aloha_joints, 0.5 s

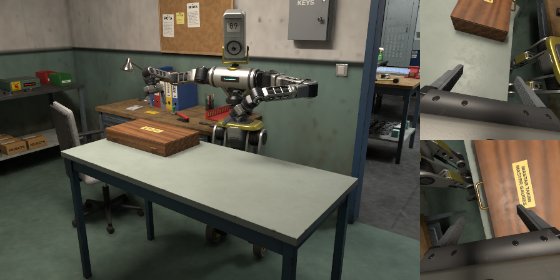R joints 114 117 -99 117 108 -101 -75, 233 -438 201, 7 37 -93, 99 -17 0, 110. L joints 86 65 -89 110 127 -64 -64, 387 146 199, -11 -70 -71, -99 16 0, 110. Torso joints 463. Base. Camera 2037 950 680, -83 -47 -30, -49 87 -1
[1.507, 1.130, -1.560, 1.926, 2.214, -1.111, -1.110, 1.00, 1.985, 2.047, -1.722, 2.047, 1.887, -1.763, -1.306, 1.00, 0.463, 0.000, 0.000, 0.000]

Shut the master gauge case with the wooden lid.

done
